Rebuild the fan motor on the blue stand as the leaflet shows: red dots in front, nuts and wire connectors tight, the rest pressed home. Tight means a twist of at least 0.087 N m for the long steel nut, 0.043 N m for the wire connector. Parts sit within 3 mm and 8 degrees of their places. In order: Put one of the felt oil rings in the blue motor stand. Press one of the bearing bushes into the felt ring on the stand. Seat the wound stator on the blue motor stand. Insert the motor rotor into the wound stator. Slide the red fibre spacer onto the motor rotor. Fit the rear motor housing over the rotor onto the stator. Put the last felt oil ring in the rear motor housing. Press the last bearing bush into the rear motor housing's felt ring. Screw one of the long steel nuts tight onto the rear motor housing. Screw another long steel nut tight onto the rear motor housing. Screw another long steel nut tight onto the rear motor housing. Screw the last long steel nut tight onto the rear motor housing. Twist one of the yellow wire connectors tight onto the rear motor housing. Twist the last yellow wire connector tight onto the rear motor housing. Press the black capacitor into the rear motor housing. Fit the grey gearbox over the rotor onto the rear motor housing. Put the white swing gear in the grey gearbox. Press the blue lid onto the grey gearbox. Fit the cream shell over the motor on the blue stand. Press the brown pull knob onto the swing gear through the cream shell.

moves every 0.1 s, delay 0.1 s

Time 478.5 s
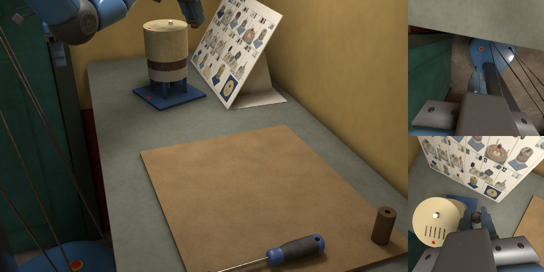C531 R489574535525590535583499444022e432551452 L395603525500600500528500404000e318540505

R463488541501487500500
R472496529501490500500
R483502517500494500500
R493503508
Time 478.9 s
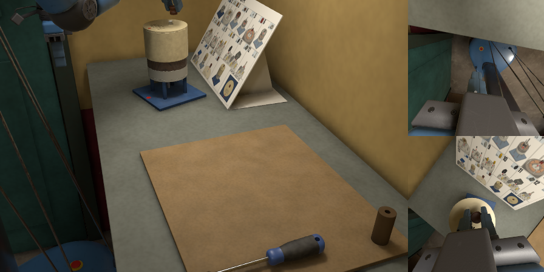C531 R474570551518590539591500459022e430547462 L395603525500600500528500404000e318540505

R498501502
hold
hold
R499502499501500500500
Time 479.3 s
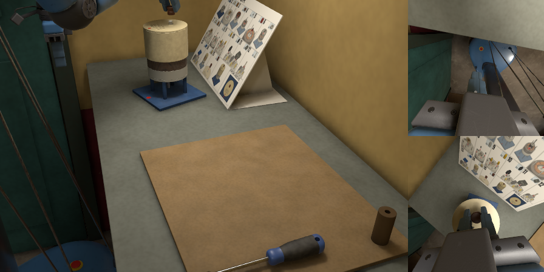C531 R473571552517590539592500460022e429547463 L395603525500600500528500404000e318540505

R498504498
R499505497
R499504497501500500500
hold
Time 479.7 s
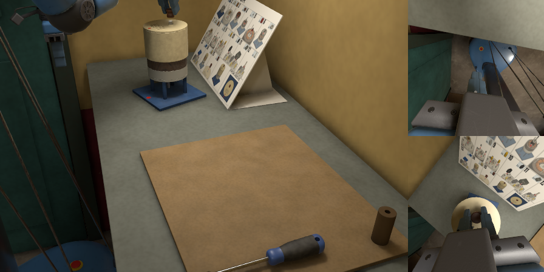C531 R473572551517590540592500460022e429548461 L395603525500600500528500404000e318540505

hold
hold
hold
R500502500499500500500
R500503500
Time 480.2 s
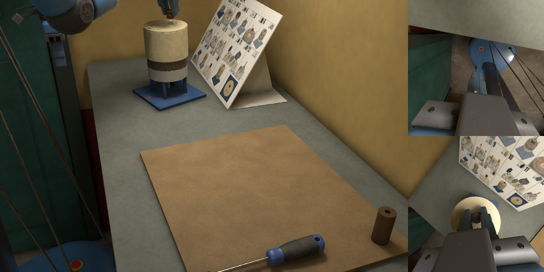C531 R473573551517590541592500460022e428548460 L395603525500600500528500404000e318540505

R499504500
R500505499
R500506499
R500505500
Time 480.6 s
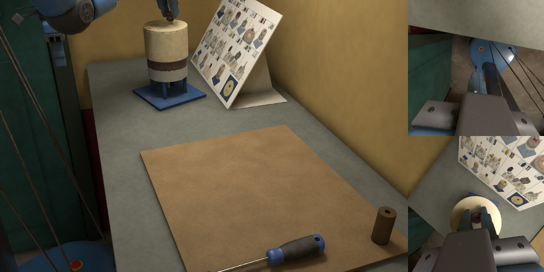C531 R473575551517590540592500460022e428548460 L395603525500600500528500404000e318540505

R500505500
R500505500
R500504500
hold
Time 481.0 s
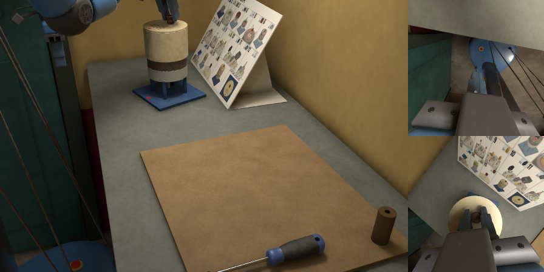C531 R473577551517590540592500460022e428549460 L395603525500600500528500404000e318540505

hold
R500503500499500501514
R500502500499500501509
R500501500
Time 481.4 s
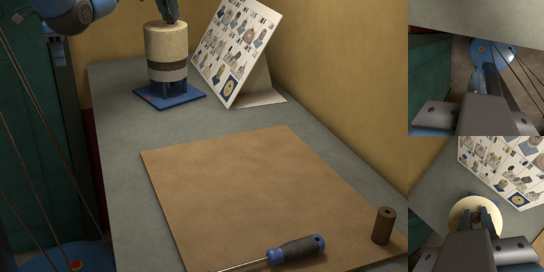C531 R473577551518590540592500460022e428549460 L395603525500600500528500404000e318540505

hold
R500500500
hold
hold
hold
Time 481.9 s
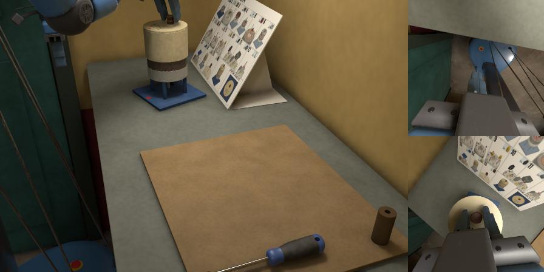C531 R473577551517590539592500460031e428549460 L395603525500600500528500404000e318540505

hold
R499493498
R497486495
R491483484
R484484472
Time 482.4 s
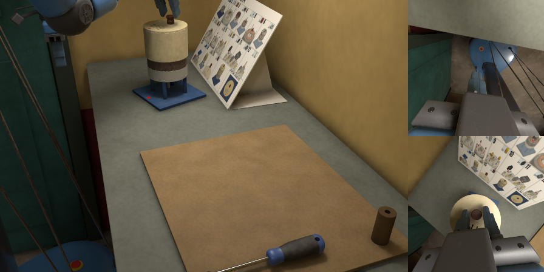C531 R472573549517590539592500460031e428549460 L395603525500600500528500404000e318540505

R478490461
R476497455
R477503455
R481507460
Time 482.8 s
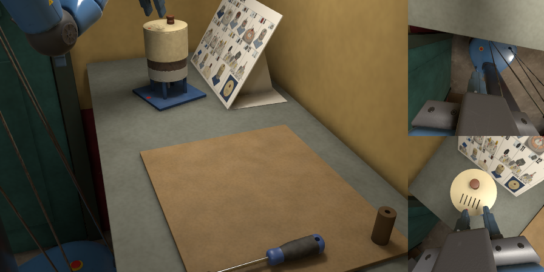C531 R464569534517590540592500460031e422556448 L395603525500600500528500404000e318540505

R487509473
R493508485
R497505494
R499502498
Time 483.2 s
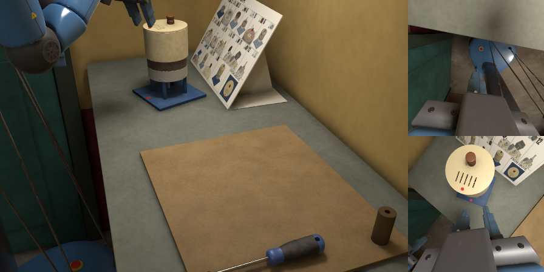C531 R457573521517590540592500460031e416560437 L395603525500600500528500404000e318540505

hold
hold
L500500500500500500540
hold
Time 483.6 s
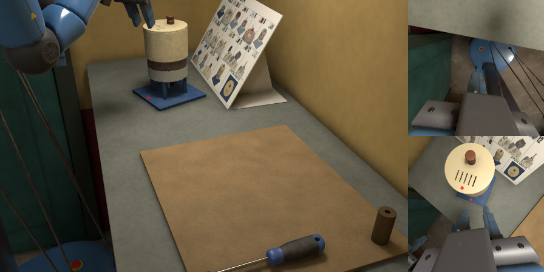C531 R457573521517590539592500460031e416560436 L395603525500600500528500404000e318540505

hold
hold
hold
hold
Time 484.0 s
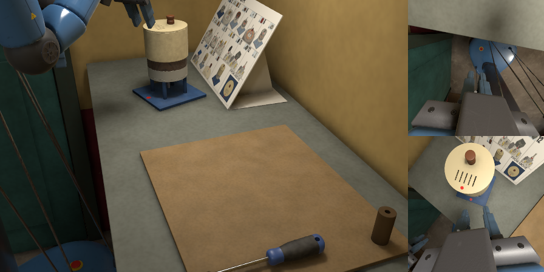C531 R457573521517590539592500460031e416560436 L395603525500600500528500404019e318540505

hold
hold
hold
hold
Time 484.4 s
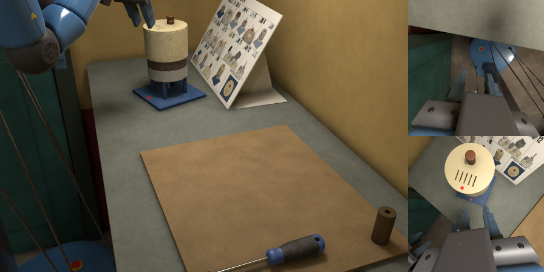C531 R457573521517590539592500460031e416560436 L395603525500600500528500404040e318540505

hold
hold
hold
hold
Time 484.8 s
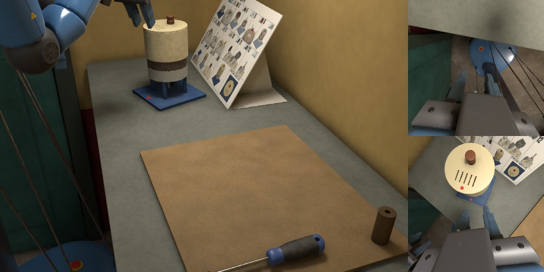C531 R457573521517590539592500460031e416560436 L395603525500600500528500404040e318540505

hold
hold
hold
hold
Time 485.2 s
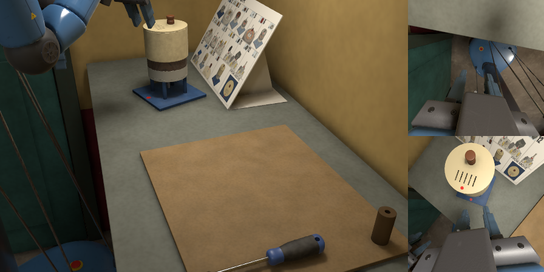C531 R457573521517590539592500460031e416560436 L395603525500600500528500404040e318540505

done
